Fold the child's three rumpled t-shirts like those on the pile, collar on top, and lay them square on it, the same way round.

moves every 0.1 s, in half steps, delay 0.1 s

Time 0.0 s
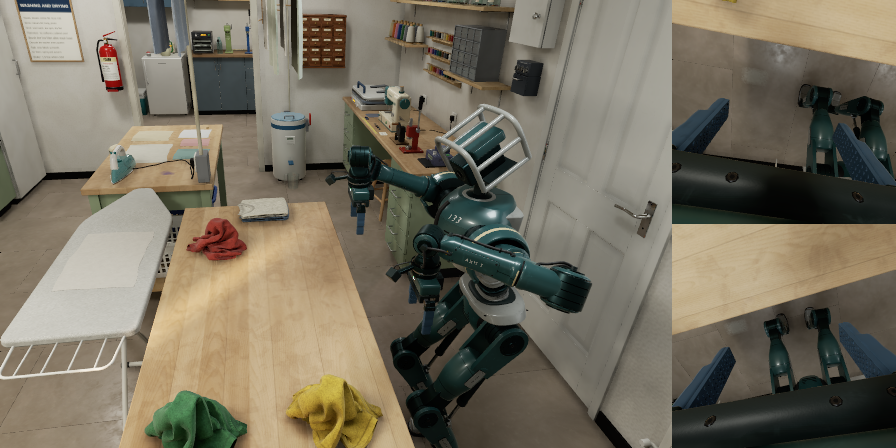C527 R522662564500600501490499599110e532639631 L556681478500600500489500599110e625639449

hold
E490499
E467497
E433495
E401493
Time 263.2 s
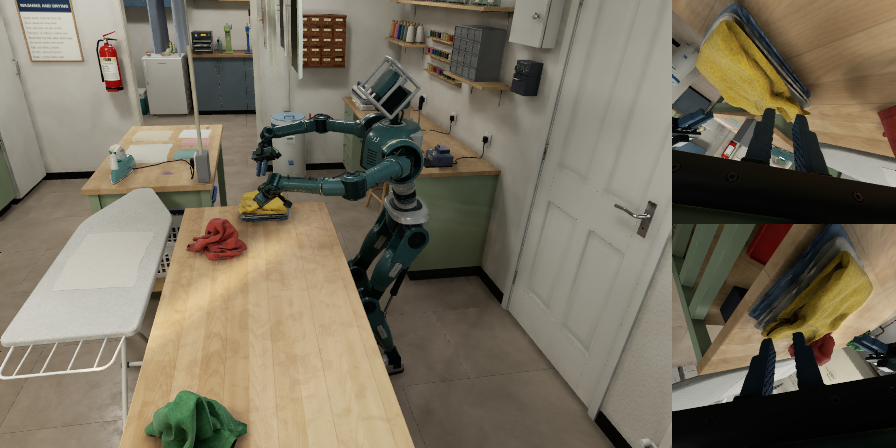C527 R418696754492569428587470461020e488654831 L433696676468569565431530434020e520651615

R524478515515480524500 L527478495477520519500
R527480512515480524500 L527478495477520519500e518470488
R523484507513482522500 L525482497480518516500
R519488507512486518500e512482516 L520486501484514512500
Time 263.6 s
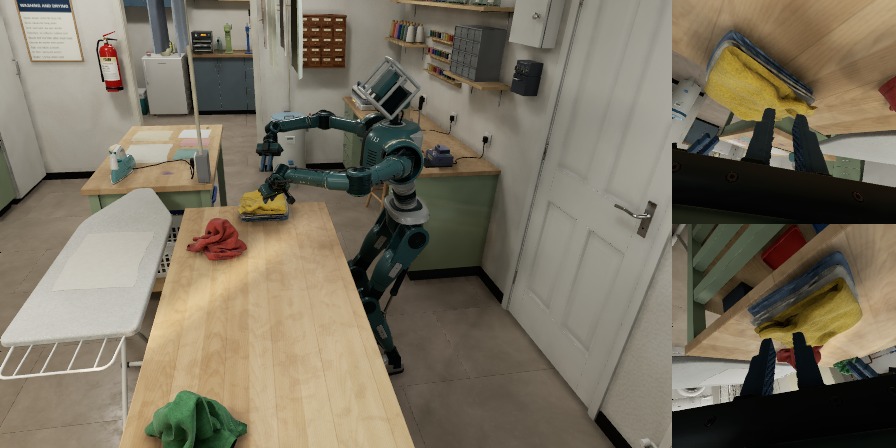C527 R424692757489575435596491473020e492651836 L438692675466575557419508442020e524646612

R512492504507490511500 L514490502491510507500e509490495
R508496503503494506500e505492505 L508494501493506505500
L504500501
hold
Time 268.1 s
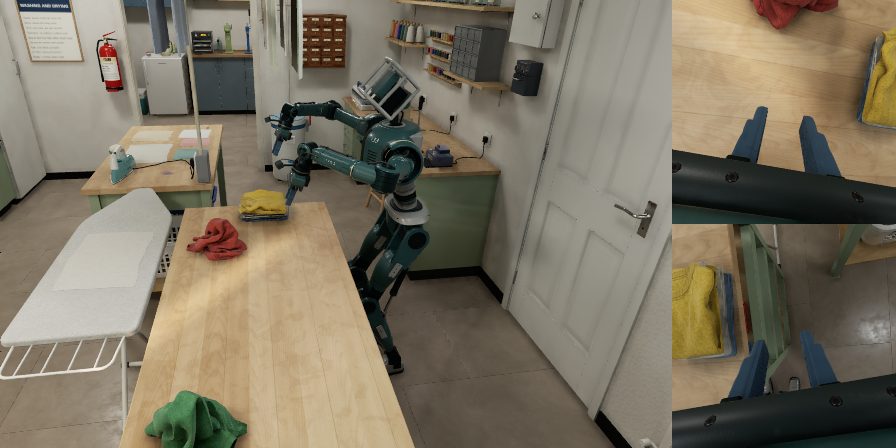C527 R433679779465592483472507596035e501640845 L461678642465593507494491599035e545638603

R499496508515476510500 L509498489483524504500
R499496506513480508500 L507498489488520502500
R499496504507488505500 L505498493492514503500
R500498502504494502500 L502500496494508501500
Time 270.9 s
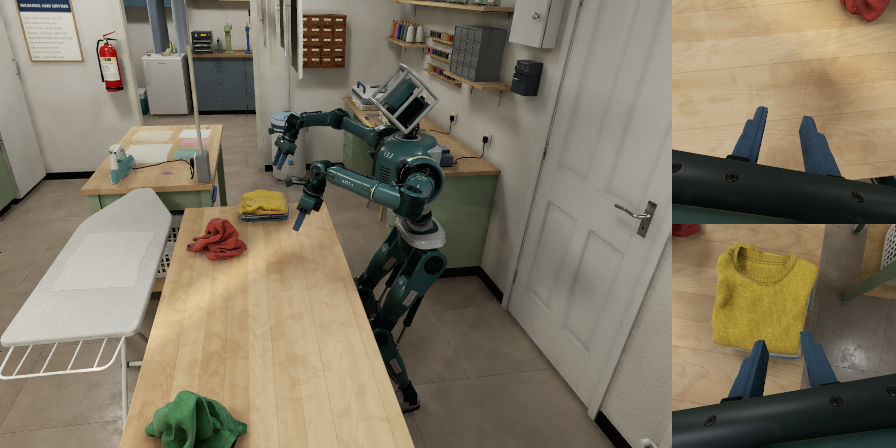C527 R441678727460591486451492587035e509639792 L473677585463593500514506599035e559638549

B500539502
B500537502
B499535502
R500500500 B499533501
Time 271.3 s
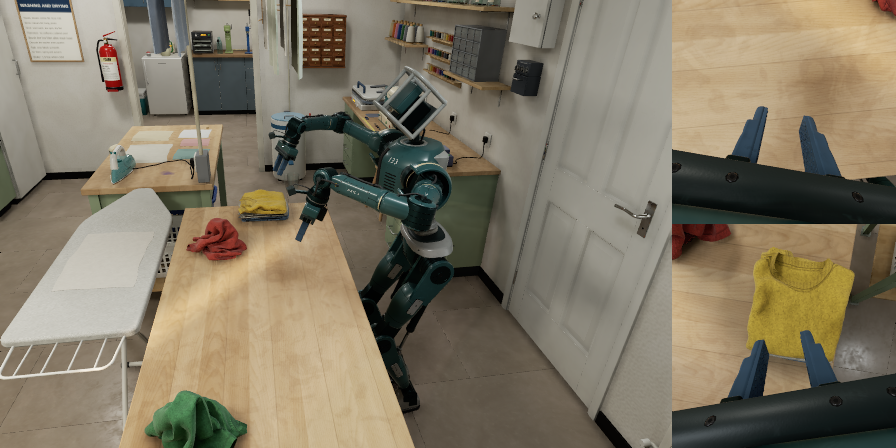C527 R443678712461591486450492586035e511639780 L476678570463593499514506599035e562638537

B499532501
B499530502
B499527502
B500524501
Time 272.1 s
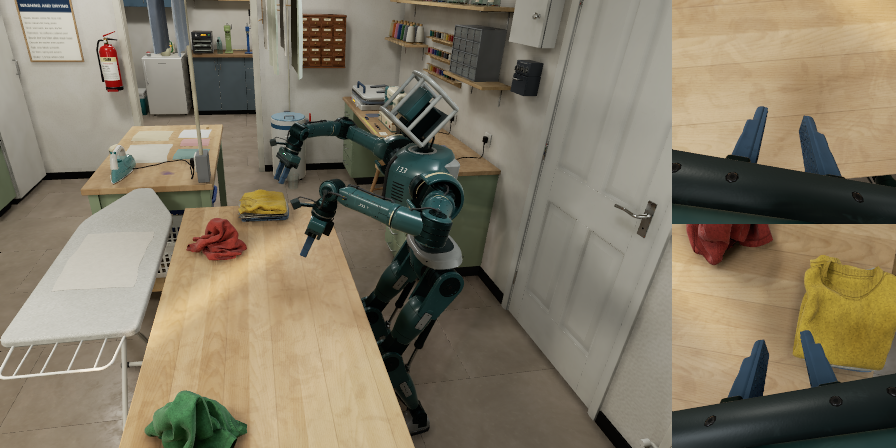C527 R447678689461591485450492586035e514639757 L481678548463593499513506599035e567638514

B500508500
hold
hold
hold
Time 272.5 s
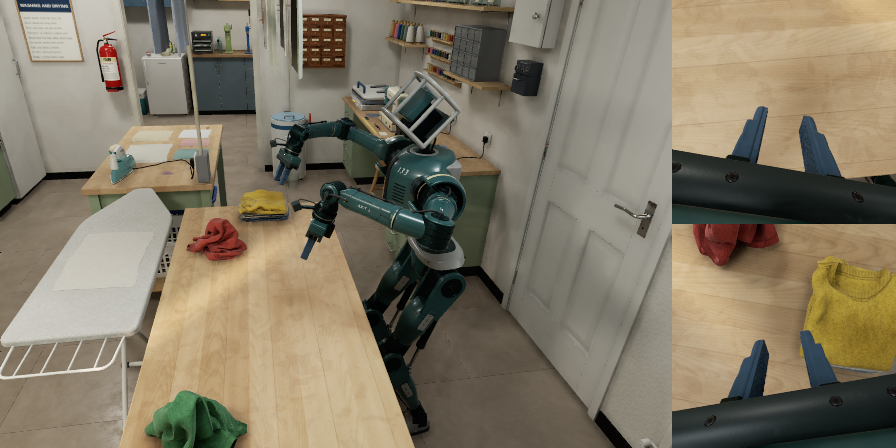C527 R448678686461591485450492586035e515639753 L482678545463593499513506599035e568638511

hold
hold
hold
hold
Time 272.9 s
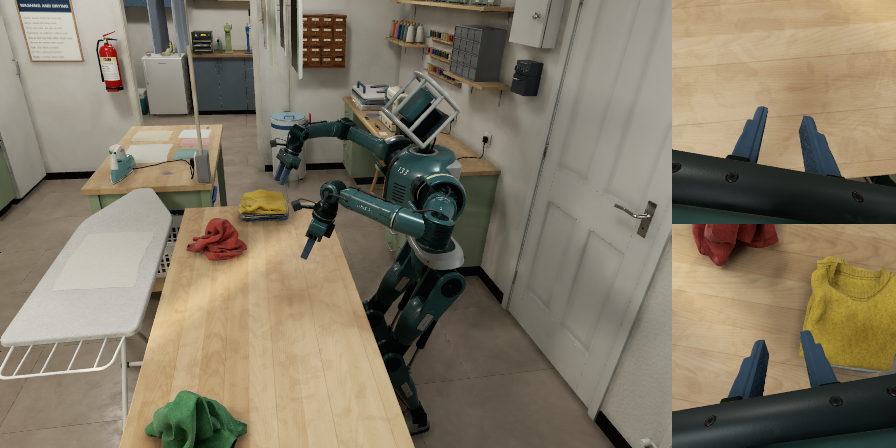C527 R448678687461591485450492586035e515639753 L482677545463593499513506599035e568638511

R500500500500500500510
R495502495
R487506490498502502500
R476512484495506503500
R465516478495508505500
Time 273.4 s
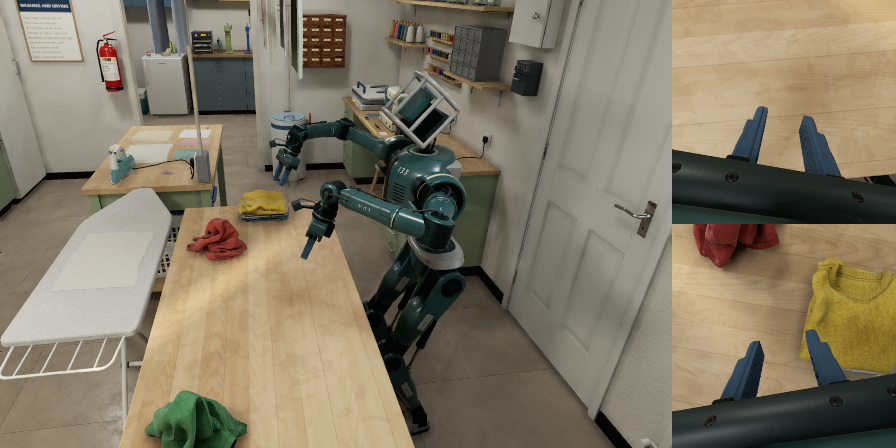C527 R447679686460590485450492586045e514639752 L482677545463593499513506599035e568638511

R455526466493510507500
R446536459492514509500
R442542458491514509500
R442542460491514509500
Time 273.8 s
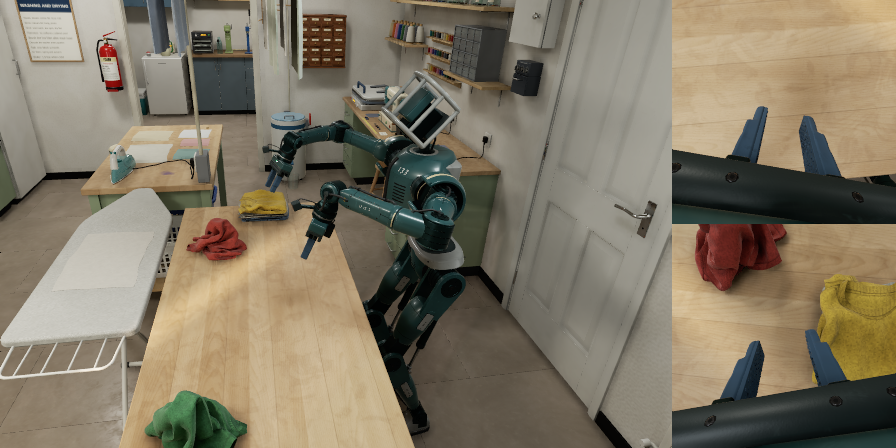C527 R438684679455588484457494590045e508641747 L482677545463593499513506599035e568638511

R445542463490514511500e470514463
R447542465490514511500 Le500500500
R446544469492512511500
R445550475494510509500e474524459
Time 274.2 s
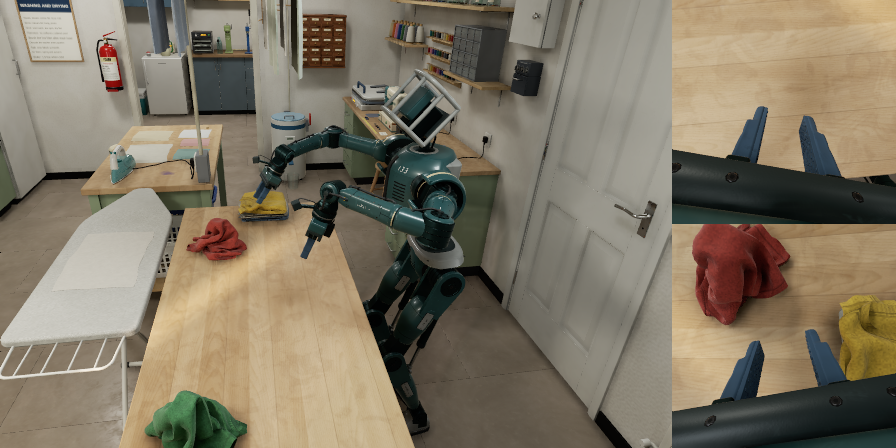C527 R426693670448583483467499594045e502645738 L482677545463593499513506599035e568637511

R445552477496510510500 Le500498500
R447556479496508510500
R447562479496506510500e481532456
R448554484498506512500
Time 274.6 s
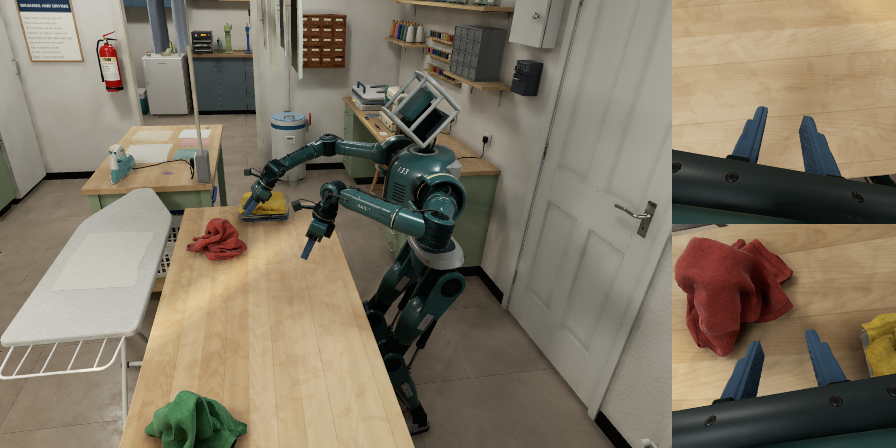C527 R414705665442580484474500596045e497652729 L482678545463593499513506599035e568638511

R458548487498506510500
R469540491499504506500
R479528495499504504500
R488516498499502504500
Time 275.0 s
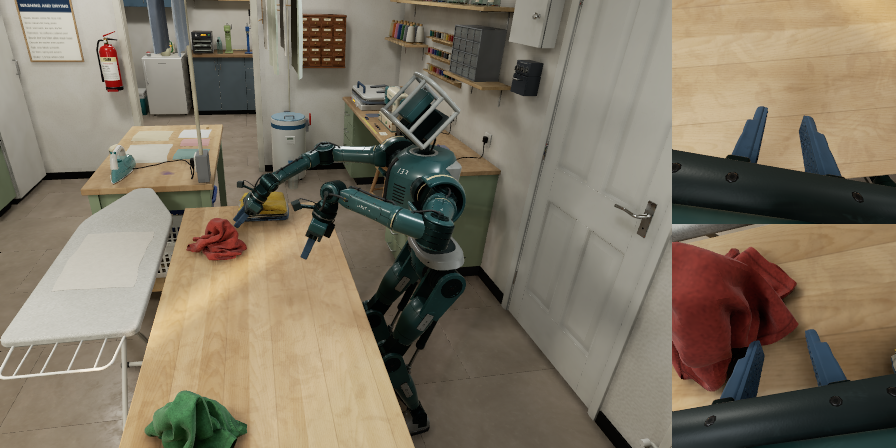C527 R404716662436576485478500597045e493658719 L482677545463593499513506599035e568638511

R494508499
hold
hold
hold
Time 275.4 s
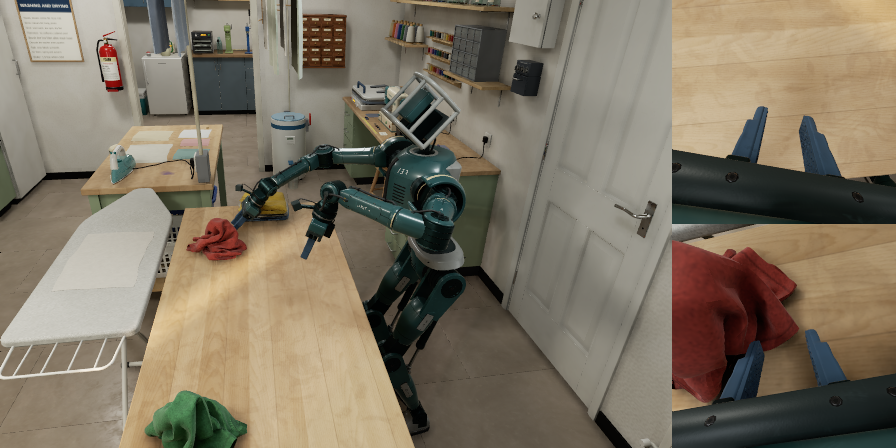C527 R403717661435575485478500598045e493659719 L482677545463593499513506599035e568638511

R498500502500500500497
R494504501
R490508500
R484512499
R478516500
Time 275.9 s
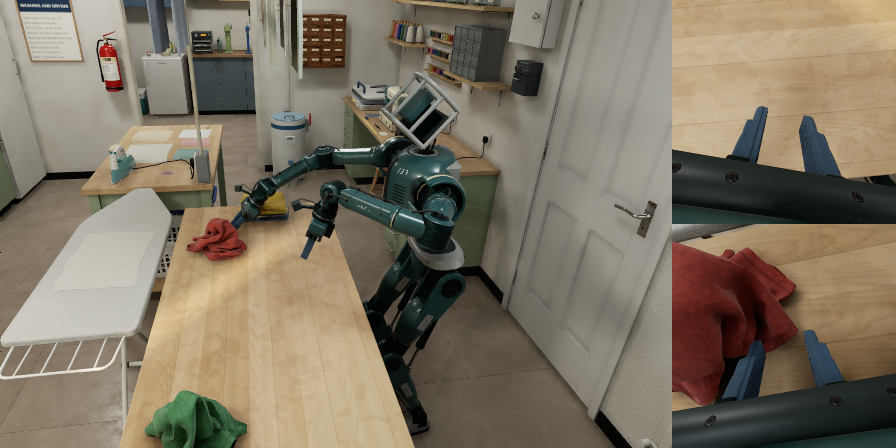C527 R402718661435575485478500598042e493660718 L482677545463593499513506599035e568638511

R476522500
R474524500500502500500
R472524500
R476522498
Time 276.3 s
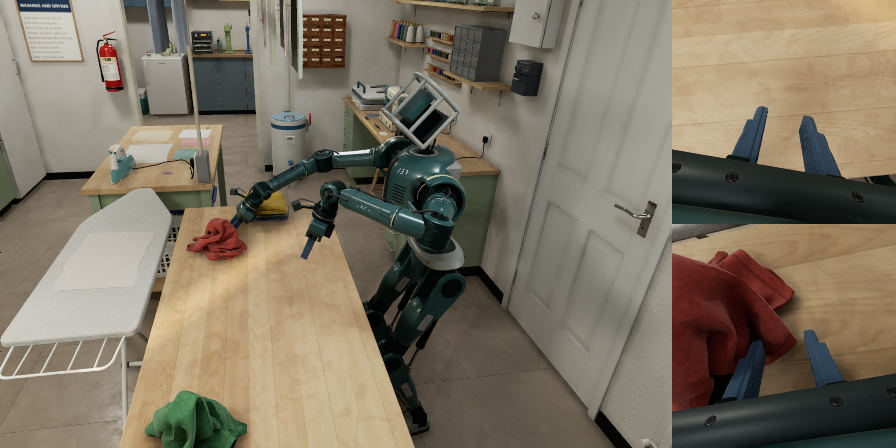C527 R397722661435575486478500598042e492663712 L482677545463593499513506599035e568638511

R482518497
R490510500
R494508501
hold
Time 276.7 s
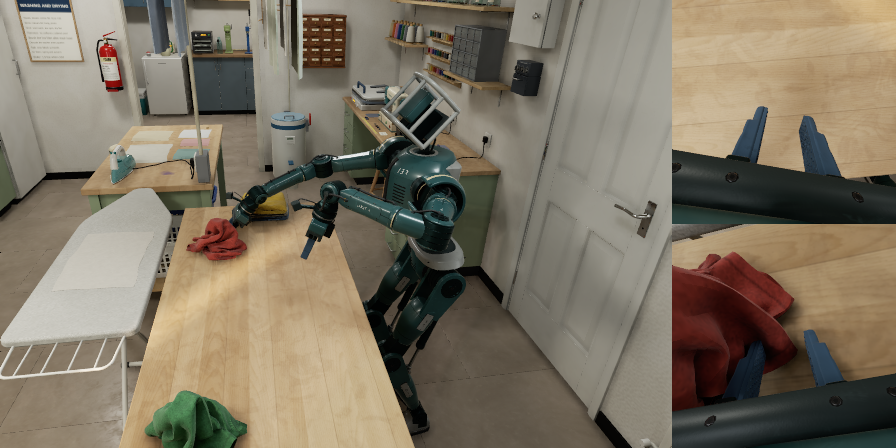C527 R393726661435575486479500598042e492666705 L482677545463593499513506599035e568638511

hold
R500506502
hold
R500506502500500498460
R500506502500500498460
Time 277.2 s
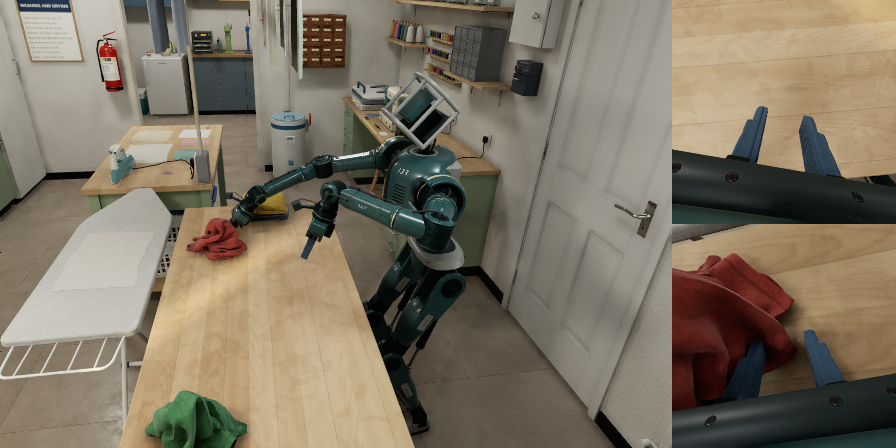C527 R393726661435574485479500598042e492666705 L482677545463593499513506599035e568638511

R500506502502500498462
hold
hold
hold
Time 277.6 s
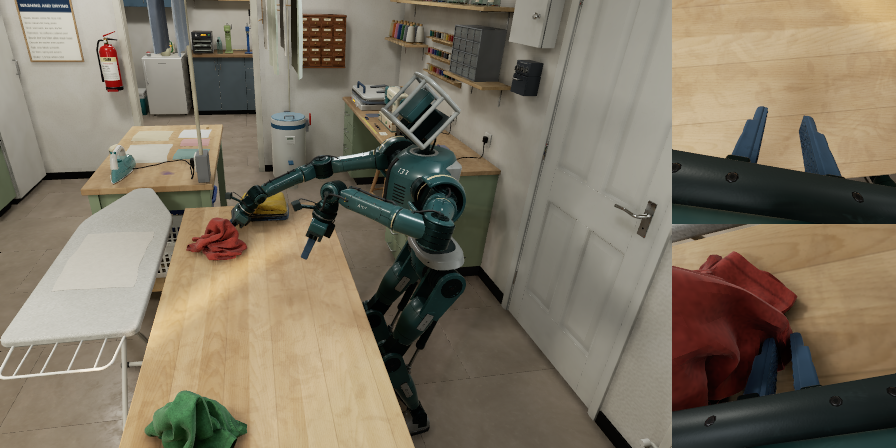C527 R392726660435575485478500598011e492666704 L482677545463593499513506599035e568638511

hold
hold
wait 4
Le496512497
Le492526497
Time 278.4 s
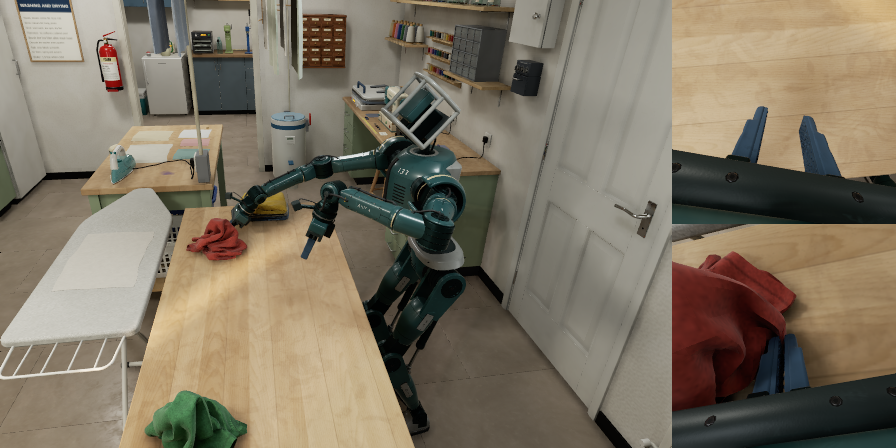C527 R392726661435575485478500598004e492666704 L482677545463593499513506599035e568638511

Le492532499
Le492534501
Re500500502 Le490534500
Le490534500
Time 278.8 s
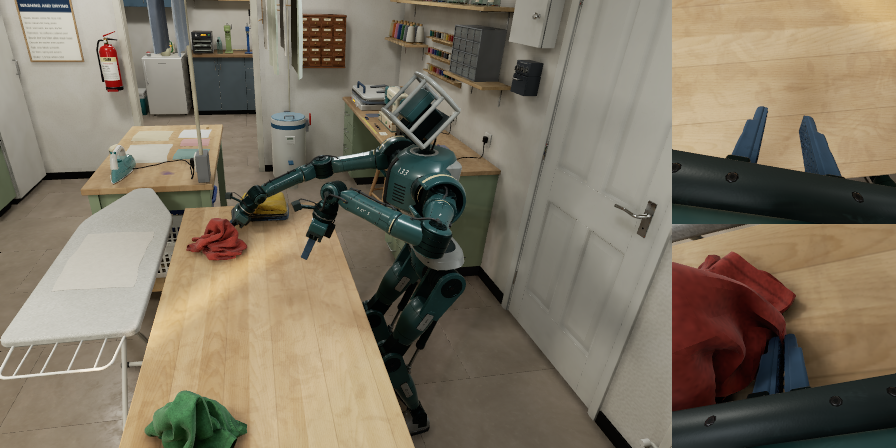C527 R392726661435575486478500598004e492666704 L482678545463593499513506599035e566644510

Le489534502
R502506502e502500500 Le487536504
R502506502500500500500 Le487536504
Re503496496 Le489534506
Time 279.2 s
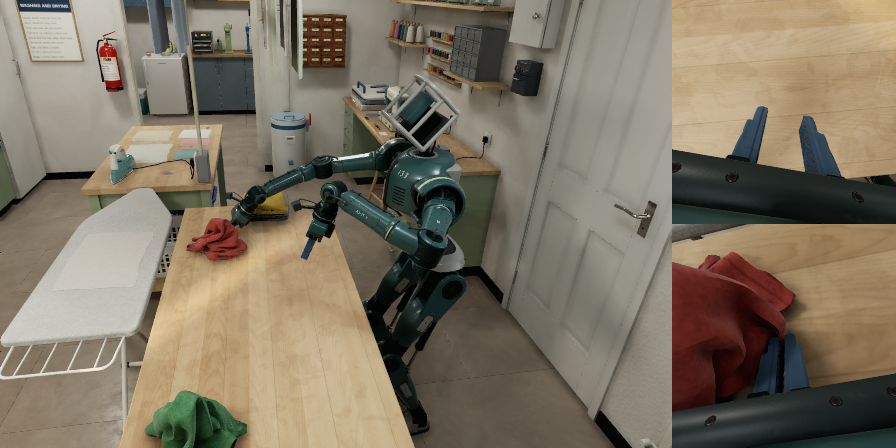C527 R392726661435575486479500598004e491666705 L482677545463593499513506599035e564652511

Le484542510
Le484540512
Le482544513
Le479544515
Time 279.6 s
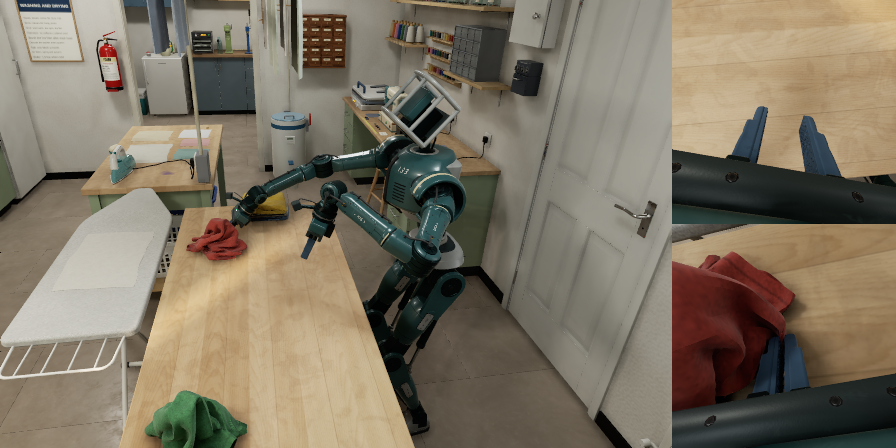C527 R393726661435574485478500598004e492665704 L482677545463593499513506599035e561660512

L498500500500500500525e479546519
R502500500
R502494500 L498502502500502500500
R505478497500500500500 L496500501500504502500
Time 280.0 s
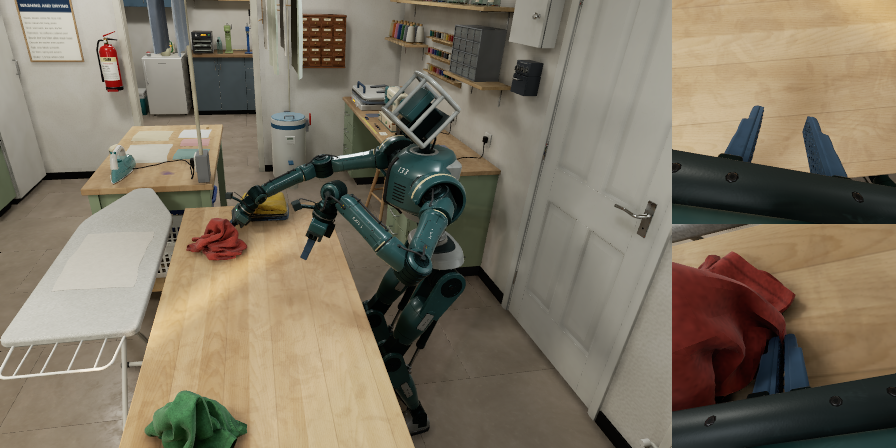C527 R393726661435574485478500598004e492665705 L482677545463593500513506599047e557668515

R508458491499498504500 L494500501502506502500e505492495
R510438487 L492500501501508504500
R515422484499496506500 L490498500501512506500
R517412480499494506500e503452533 L491498503503514509500
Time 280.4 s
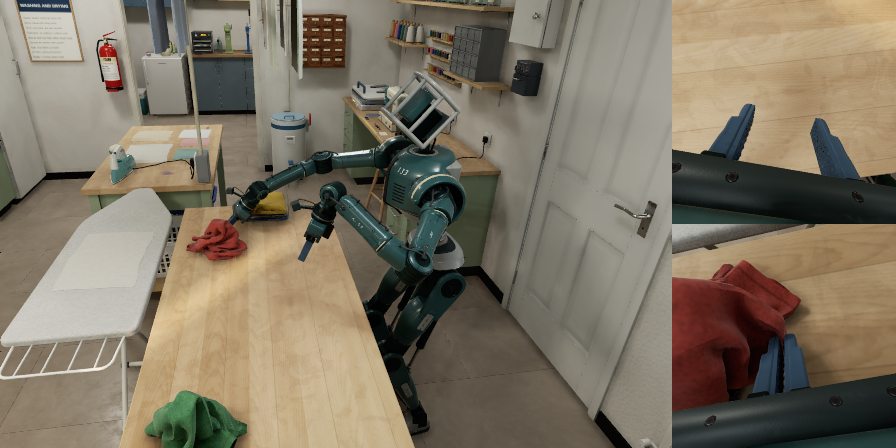C527 R394718660434573485478500597004e491662709 L481678545461592502517506598060e558667515

R521412481499494506500 L495498503505514509500
R525414482497492506500 L499498508506514511500
R529414482497490508500 L500500510508514513500
R531414483497490508500 L504500513510516516500
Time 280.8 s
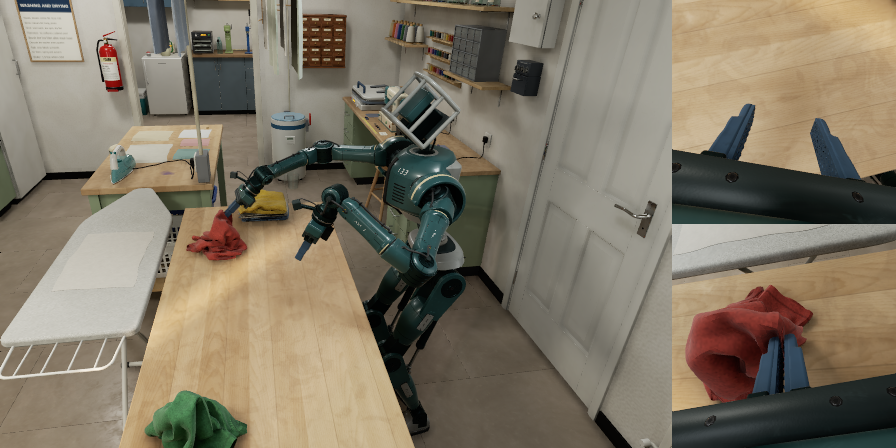C527 R399700656431570481473500596004e492652716 L479677546456589508527504596060e561668514

R529414480497488506500e510460524 L506500515512516516500e538512492
R530414476497488506500 L507500517512516516500
R532416477497490506500 L510500516510516516500
R536420475497488508500 L511500518510516516500
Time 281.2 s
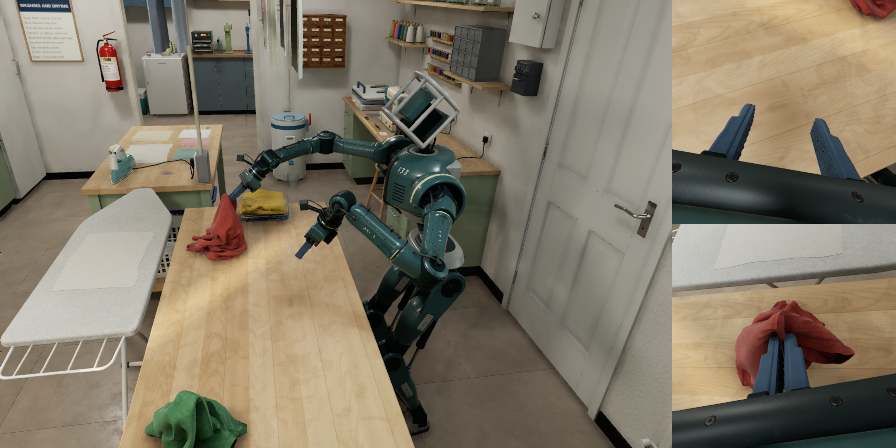C527 R405681652430566473465501594004e494644722 L480677549447582521538501593060e569670512

R540420476497488508500 L513500518510514516500
R544422477497488506500e512466516 L513500520510514516500
R544424477497488506500 L513500520512516516500
R542426478499488508500 L511500518512516516500
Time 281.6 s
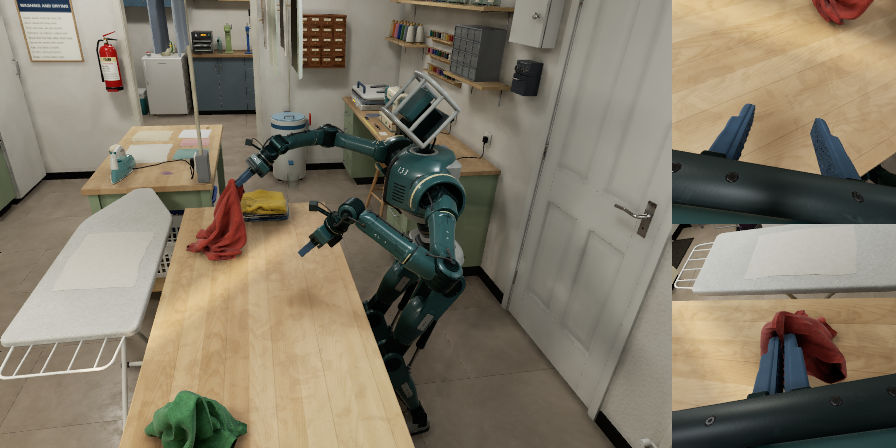C527 R415662646429561465457501590004e497636727 L483677554440573534549500587060e580669510

R540428476497488508500 L512500516510516516500
R543426474497486506500 L511502518512514516500
R547422471495482505500e513468508 L511502520516514517500
R553420470495480507500 L511500518517512519500
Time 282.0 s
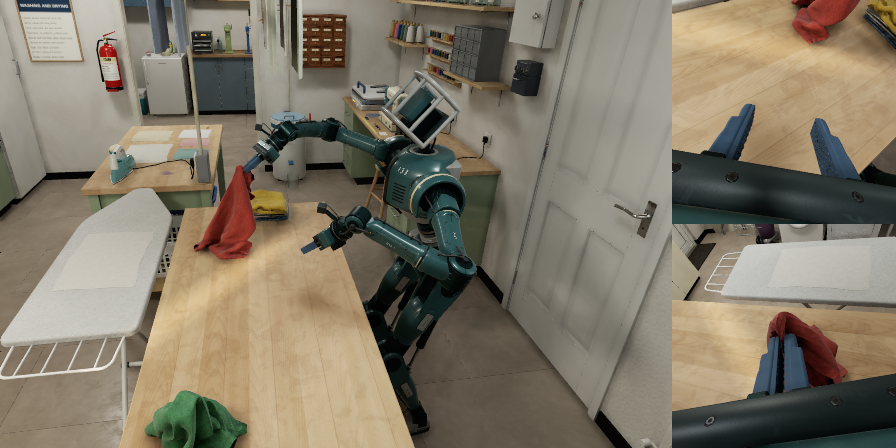C527 R423648642429557459450500586004e498633728 L485677557437564545558500582060e587667509

R553424472495480507500 L512498516517512519500
R553424474495480505500 L513500518516512517500
R553424474495480505500 L513502518516512517500
R557426475495478505500 L514500516518512517500
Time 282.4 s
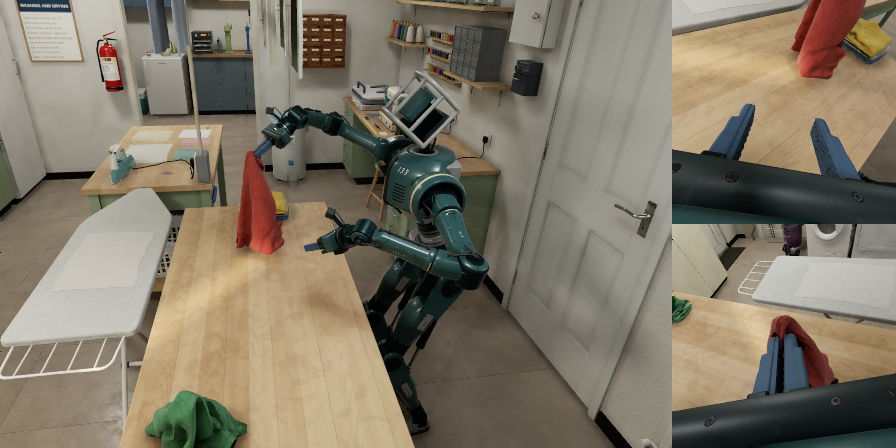C527 R436629636434552445436501577004e501626730 L488677562434547558566499575060e596670510

R558428477493478507500 L512500516518512517500
R558430479493480507500e512478504 L512500516518512517500
R558430479495480505500 L513500518518512517500
R554438480495482505500 L513500518514510516500
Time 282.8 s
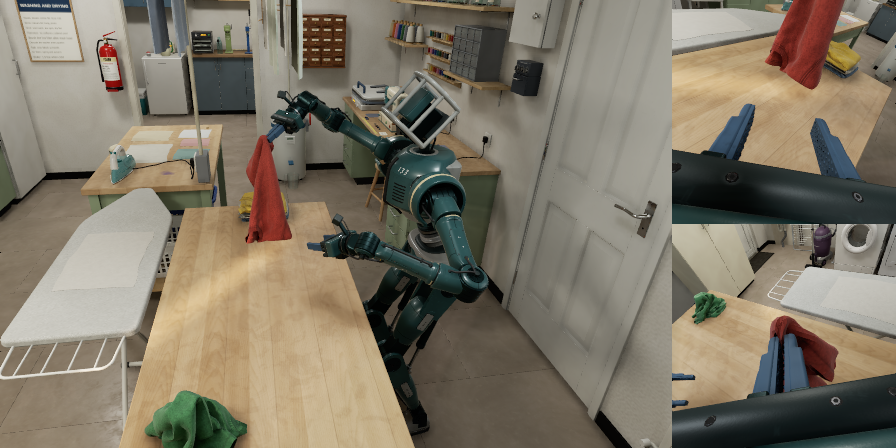C527 R447616632440547435427501568004e503623731 L490677565434532568572498570060e597682514

R545452487495484503500 L510502516512508512500
R532468493497488504500 L506502511509506509500
R521480495 L505502507505504505500
R513490494498496502500 L501502504502502502500
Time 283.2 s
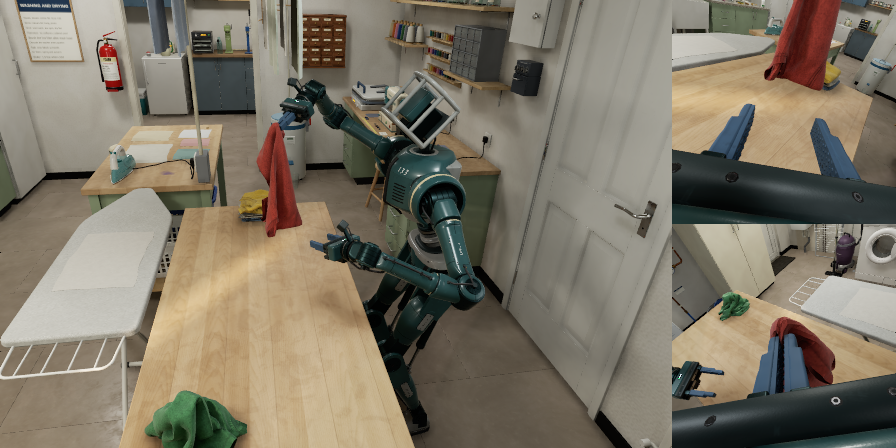C527 R456605629447543427420500559004e504620730 L493677568436519574576500565060e598692520

L500500502
hold
hold
hold
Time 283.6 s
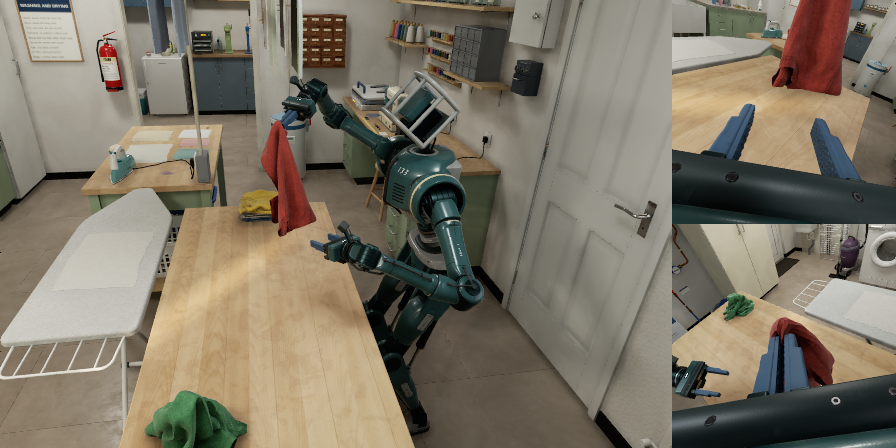C527 R458604628448542426419500558004e504620730 L493678569437518575576500565060e598693520

hold
R500492500e502486500 L500492500e502492502
R500476500e502472500 L500476500e502476502
R500458500e500458500 L502460500e500462500
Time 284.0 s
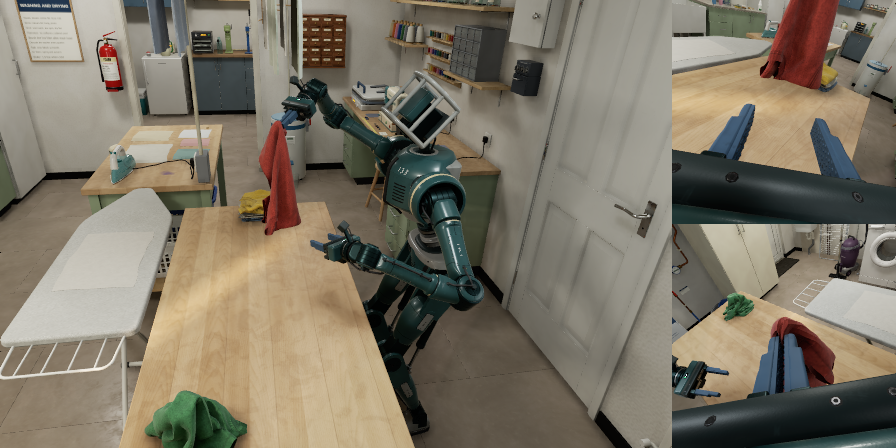C527 R458604628447543426419500558004e504619730 L493677569437518575576500565060e598692520

R500448500e501452496 L500448500e498454498
R500444500e501450496 L500446500e497452495
R500454500e500456498 L500454500e500456498
R500456500e500458500 L500458500e500458500
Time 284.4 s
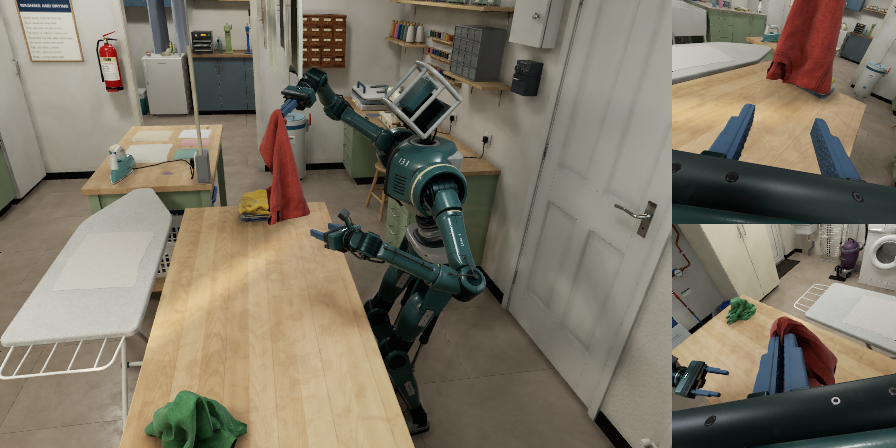C527 R458593628448543426419500558004e505609730 L493667569437518575576500565060e598683520

R500458502e500460500 L500460500e500458500
R500460502e500460500 L500460500e502460500
R500474500e499466504 L500472500e503466505
R500488500
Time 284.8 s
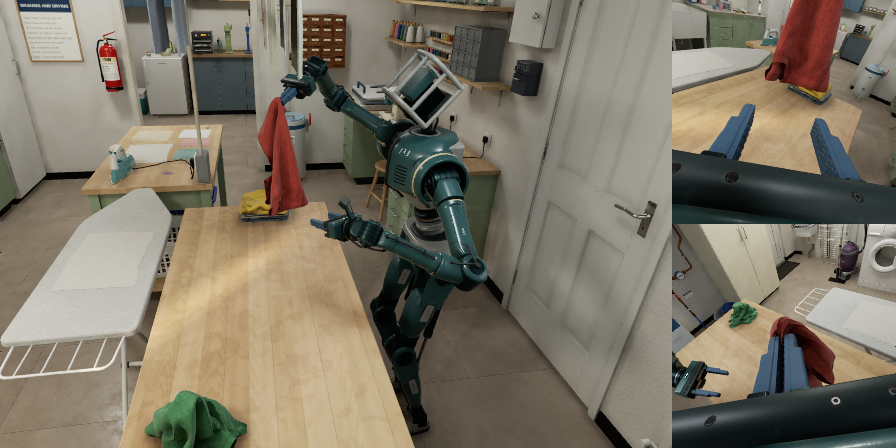C527 R458584628448543426419500558004e505600730 L493658569436518575576500565060e598674520

R500498500
hold
hold
hold
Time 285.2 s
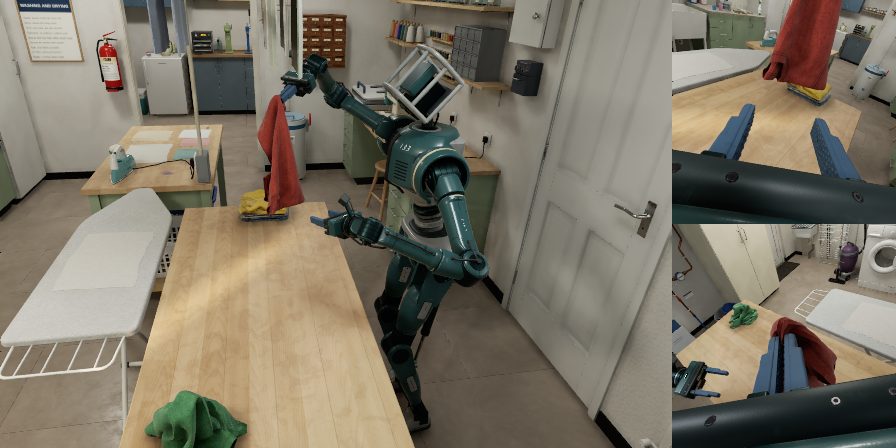C527 R458583628447542426419500558004e505598730 L493657569437518575576500565060e598672520

hold
B500502500
B499507500
B497514500
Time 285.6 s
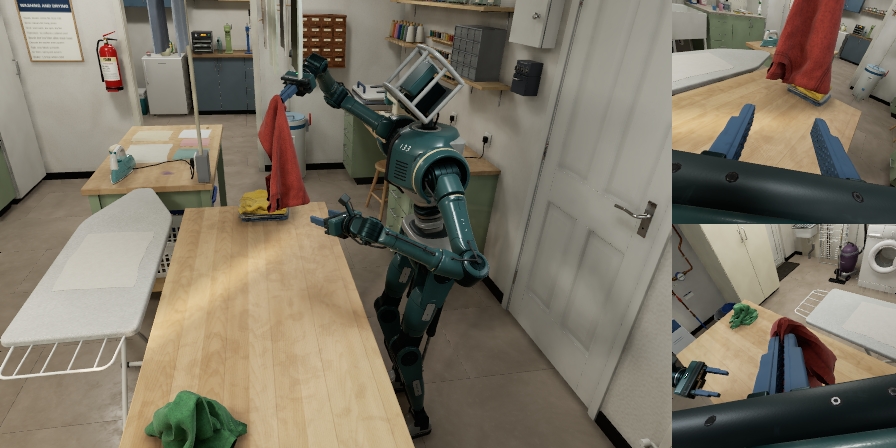C527 R458583628447542426419500558004e505598730 L493656568437518575576500565060e598672520

B495521500
B494527500
B493531501
B493533501
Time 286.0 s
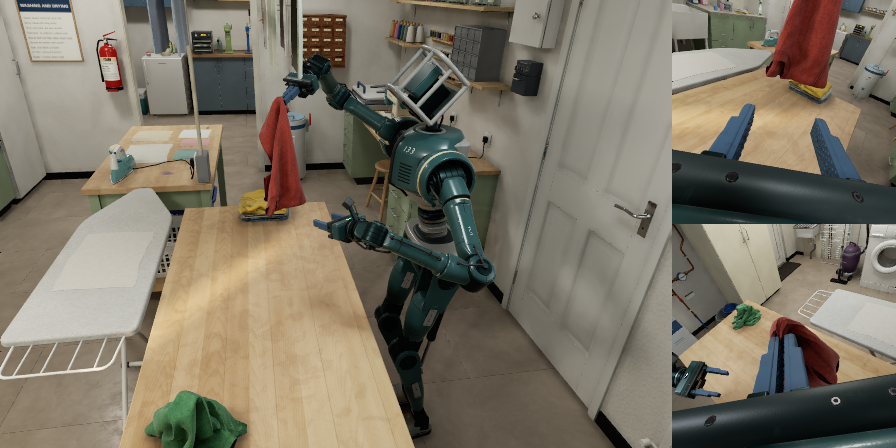C527 R461583620448542426419500558004e508598722 L496656561436518575576500565060e601672513

B493534500
B493534500
B493531500
B494527500
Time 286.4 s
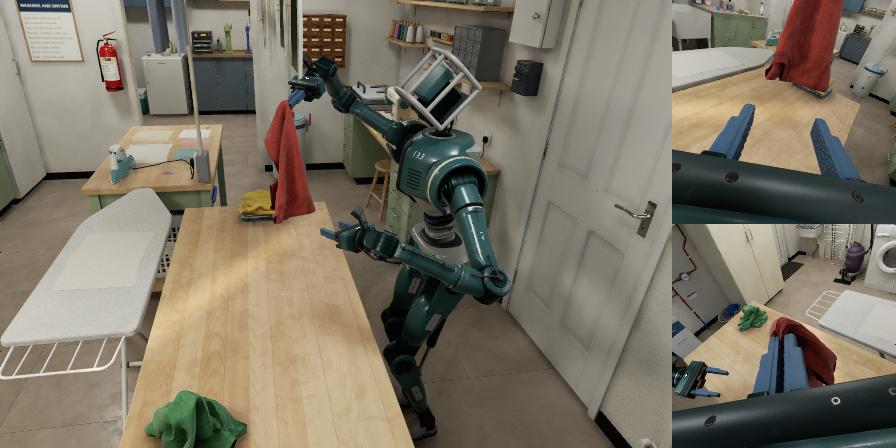C527 R466583606448542426419500558004e513598709 L502656547436518575576500565060e607672499

B496522500
B497516500
B498509500
hold
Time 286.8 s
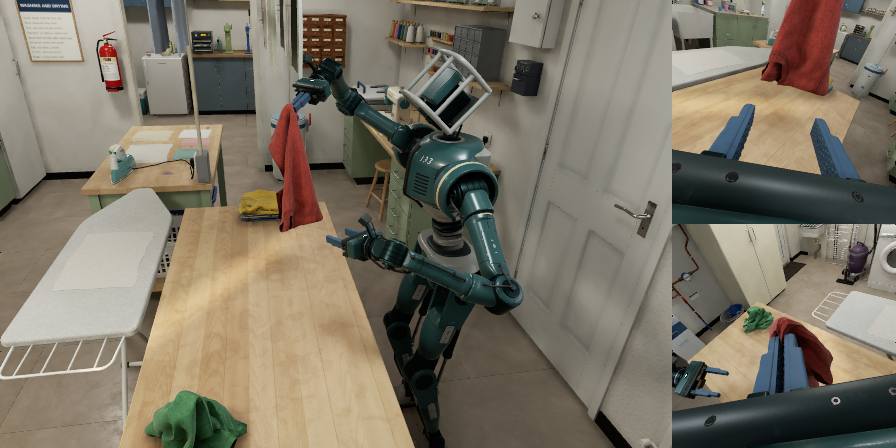C527 R470583597448543426419500558004e517598699 L505656537436518575576500565060e611672490

hold
hold
hold
hold
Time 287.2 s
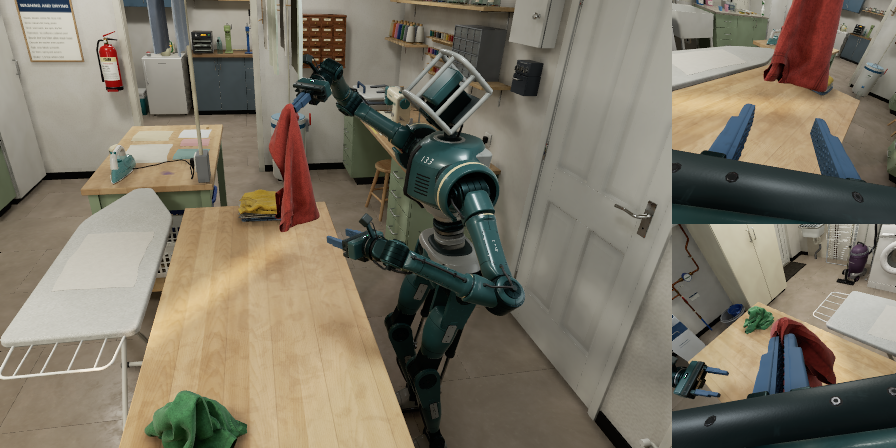C527 R470583597448542426419500558004e517598699 L506656537436518575576500565060e611672489

hold
hold
hold
E500497
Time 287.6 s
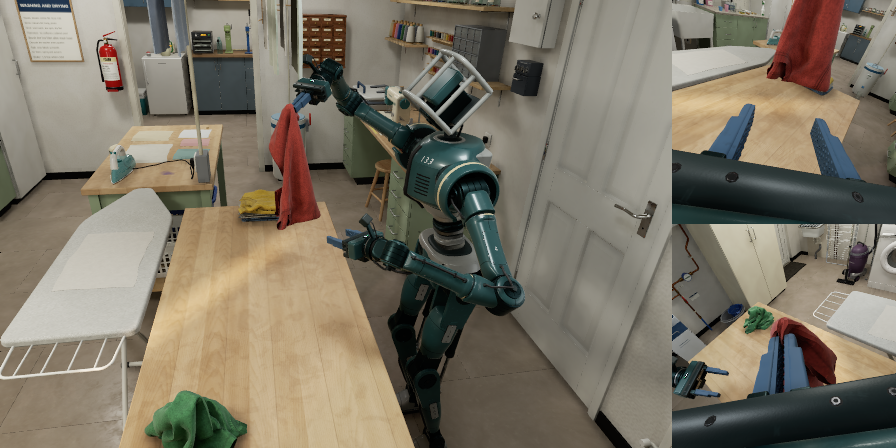C527 R471583596448542426419500558004e517598699 L506656537436518575576500565060e611672489

E500479
E500451
E500424
E500413
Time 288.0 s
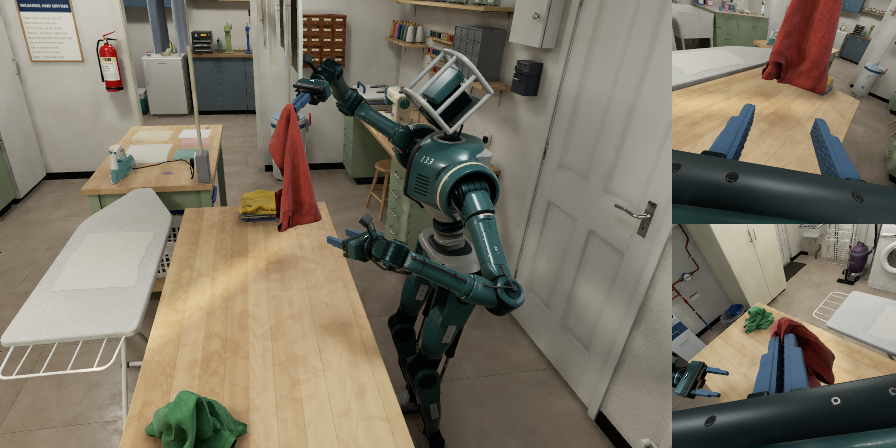C527 R471583596448542426419500558004e517598699 L506656537436518575576500565060e611672489

E500426
hold
hold
hold
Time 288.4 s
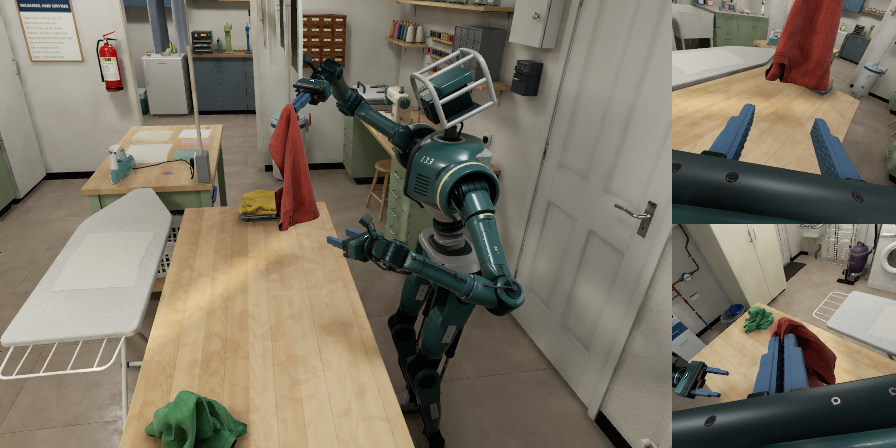C527 R471583596448542426419500558004e517598699 L506656537436518575576500565060e611672489

hold
hold
hold
hold
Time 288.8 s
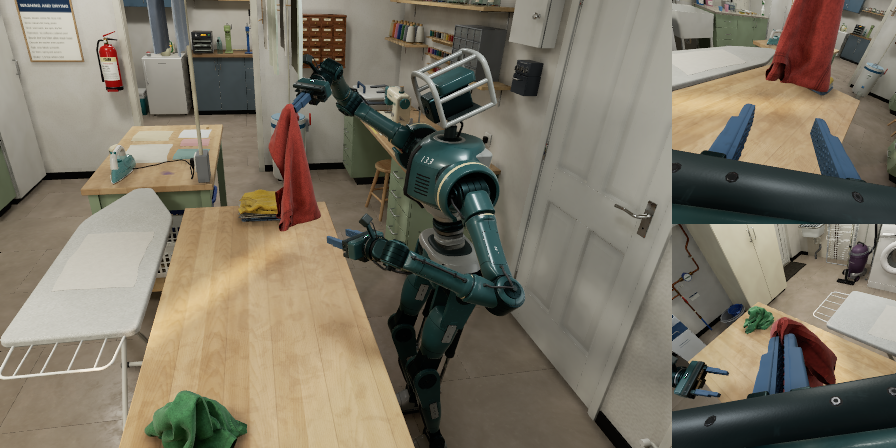C527 R471583596448542426419500558004e517598699 L506656537436518575576500565060e611672489

hold
hold
hold
hold
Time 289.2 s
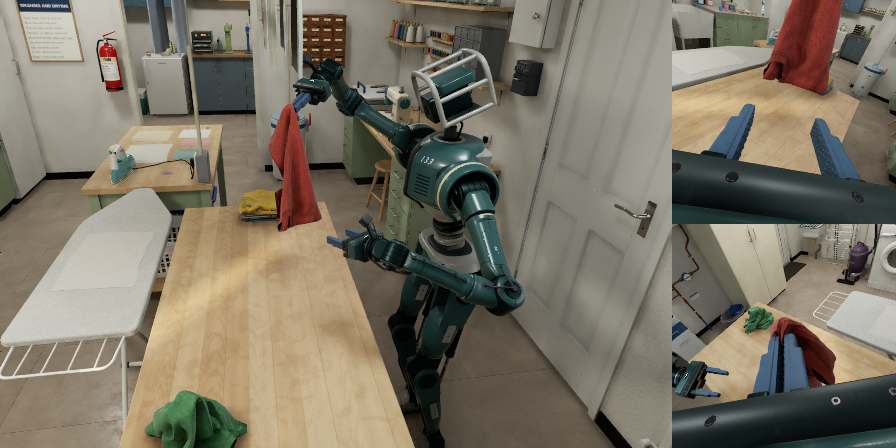C527 R471583596448542426419500558004e517598699 L506656537436518575576500565060e611672489

hold
hold
hold
hold
